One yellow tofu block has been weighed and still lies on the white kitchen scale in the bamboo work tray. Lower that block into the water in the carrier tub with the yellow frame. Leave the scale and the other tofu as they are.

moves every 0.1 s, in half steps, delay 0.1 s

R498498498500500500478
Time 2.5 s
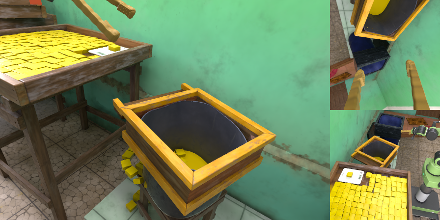C531 R480520371583556504517469593096e331433272

R495498508504502500500
R490500523510504503500
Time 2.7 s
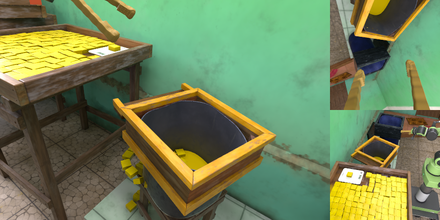C531 R480520371583556504517468593095e331433272

R482504553517508507500
R469510584529512512500
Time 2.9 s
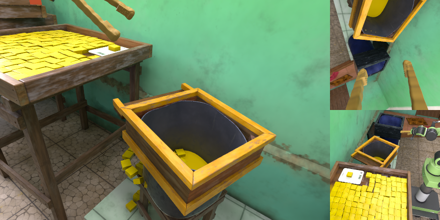C531 R479521375582557505520464591080e334432272

R463514607535516515500
R461514615537516517500
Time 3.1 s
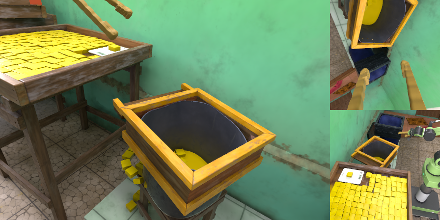C531 R475522386579560507527454585074e341429273

R459516619537518519500
R459516617537518519500
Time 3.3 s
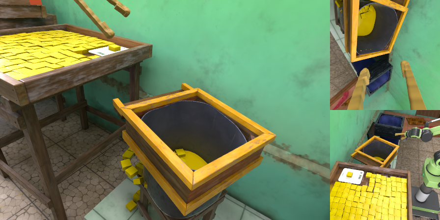C531 R471524399576564511535445576074e350425278

R459516619536518521500
R459514617534520523500
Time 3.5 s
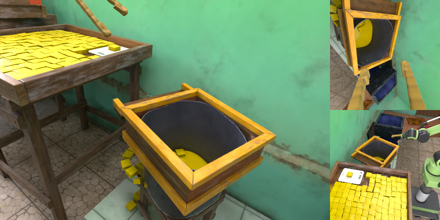C531 R467526412573567514545438565074e358422286

R459514619534520523500
R459516619532520523500
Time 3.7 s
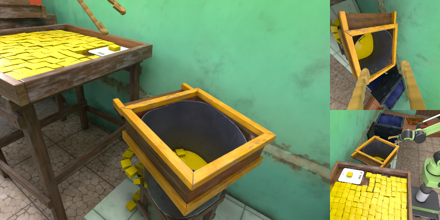C531 R463528425569571516555435553074e364420294

R459516617530522522500
R459516617530522524500
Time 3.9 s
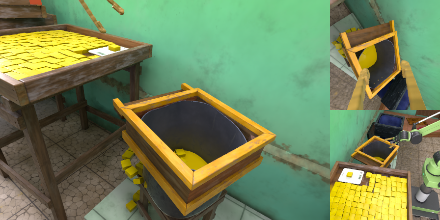C531 R458530439564574519564434540074e369419303

R459516617528522526500
R459514617526522526500
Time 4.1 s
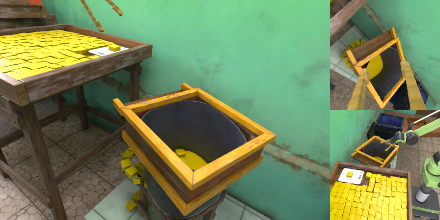C531 R454532452560577522572437527074e372418313

R459514619526524524500
R459514617524524526500
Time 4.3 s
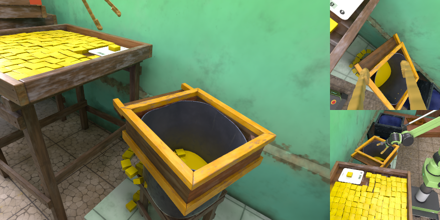C531 R449534465555580524580442514074e375418323

R459516617522524526500
R461516619522524526500
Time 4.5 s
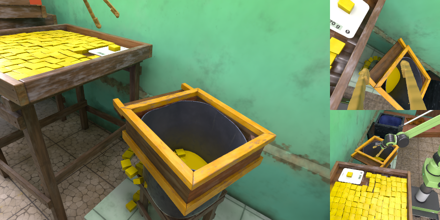C531 R445536478549583525586449501074e377420333

R461516617520526528500
R461518615518526527500
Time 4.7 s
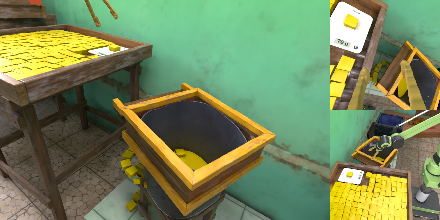C531 R441538492544586527590458489074e379422344

R463524617518526527500
R465530616516526527500
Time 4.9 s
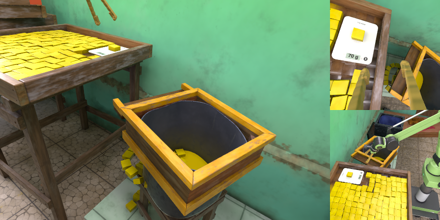C531 R436541505538588528592468477074e381425354

R467536614514526527500
R471546612512528527500
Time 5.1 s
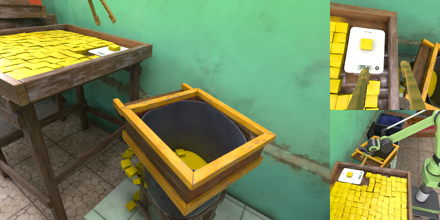C531 R433545517532590529592479466074e383430365

R481552595510526525500
R490556571508520521500
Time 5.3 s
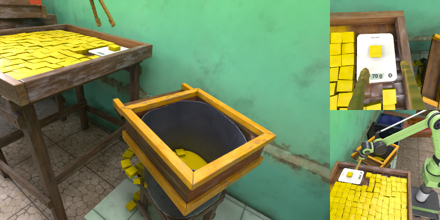C531 R430551530526592529589489455074e384436376

R496546546507516517500
R502534526503510510500
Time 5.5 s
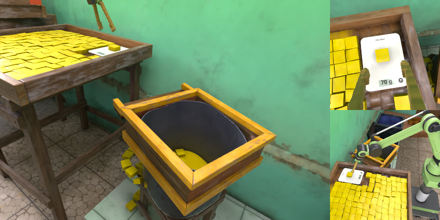C531 R429557537522593529586496449074e386441385

R503518508502504506500
R500504500
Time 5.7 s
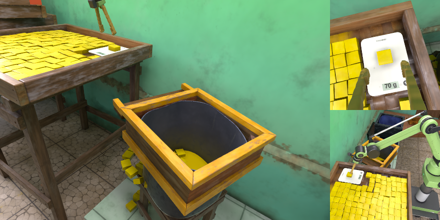C531 R429560539520594529584499446074e387444389

hold
hold
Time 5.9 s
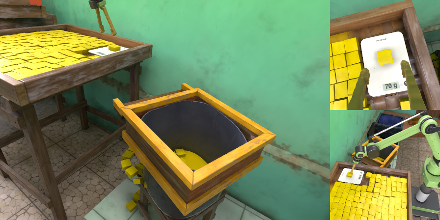C531 R429561539519594529584500446074e387445389

hold
hold
hold
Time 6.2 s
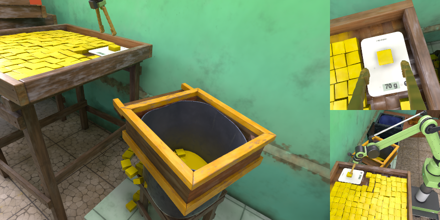C531 R429561539519594529584500446074e388445389

R498494498
hold
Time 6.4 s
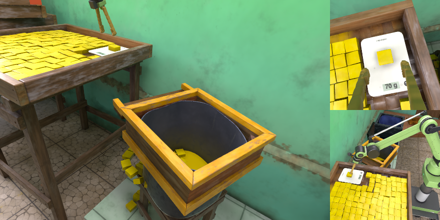C531 R429561539519594529584500446074e388445389

hold
hold
R502512504
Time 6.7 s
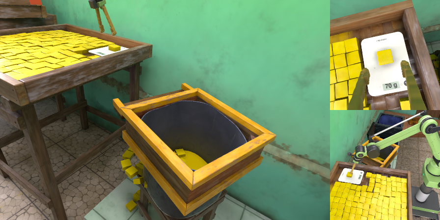C531 R429560539519594529584500446074e387444389

R507528511
R512546521
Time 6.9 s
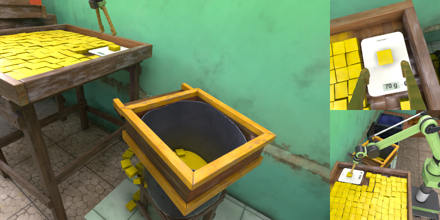C531 R430561539519594529584500446074e388445390

R516558523
R514560521
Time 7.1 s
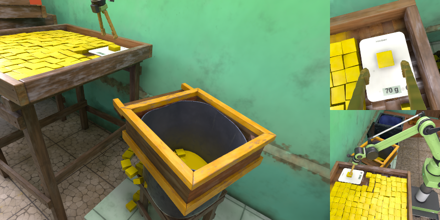C531 R431567541519594529584500446074e389448393

R513554517
R509540513
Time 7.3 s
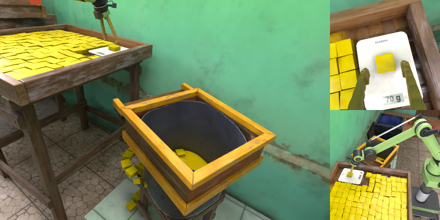C531 R433574544519594529584500446074e390452397

R505532510500500500474
R504520506
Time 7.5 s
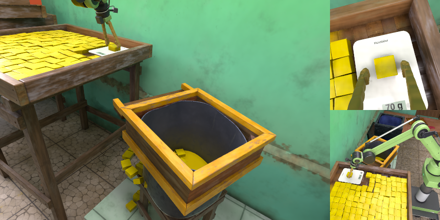C531 R434579546519594529584500446074e391455400

R502512502
hold
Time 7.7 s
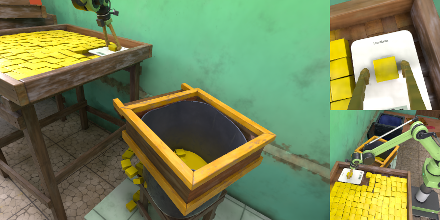C531 R434582547519594529584500446074e392457402

hold
R498496500
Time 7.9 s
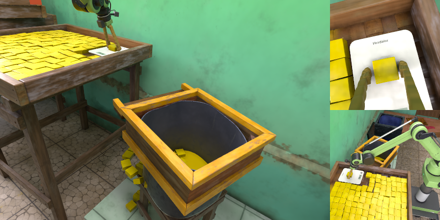C531 R435583547519594529584500446061e392458402

hold
R500498500500500500495
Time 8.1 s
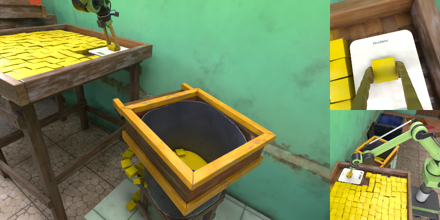C531 R435583547519594529584500446051e392458403

R500498498
hold
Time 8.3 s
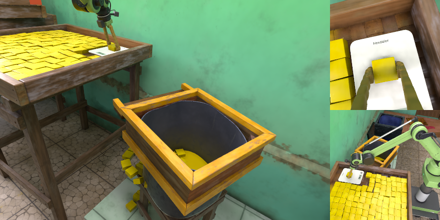C531 R435583547519594529584500446051e392458403

hold
R498486500
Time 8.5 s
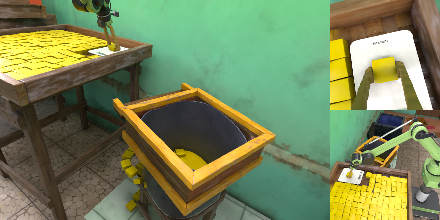C531 R435583547519594529584500446051e392458403

R498474498
R500454496
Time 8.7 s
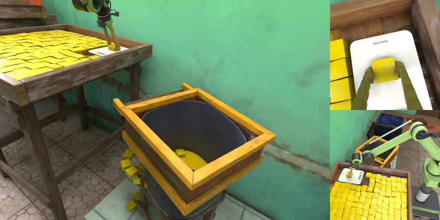C531 R435582547519594529584500446051e392457402

R502438494
R509434487
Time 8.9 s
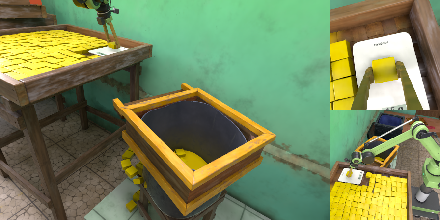C531 R435578547519594529584500446051e391456401

R518438481502500498500
R520454481
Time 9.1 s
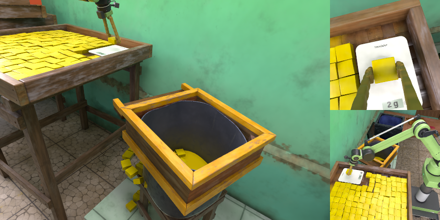C531 R436570546519594529584500446051e391452398

R513474485
R507488490
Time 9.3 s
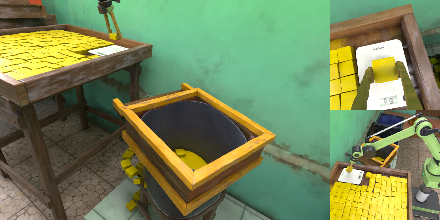C531 R438565544519594530584500446051e392450394

hold
hold
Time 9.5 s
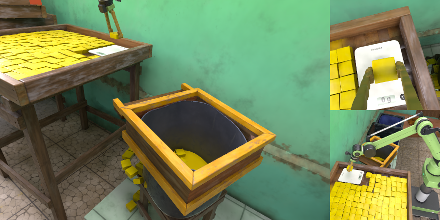C531 R439564543519594530584500446051e392449393

hold
R511496487500502500500
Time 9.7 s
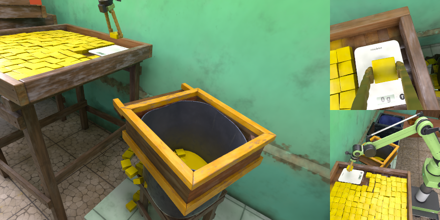C531 R439564543519594530584500446051e392449393

R528496472500506500500
R554496450500510500500
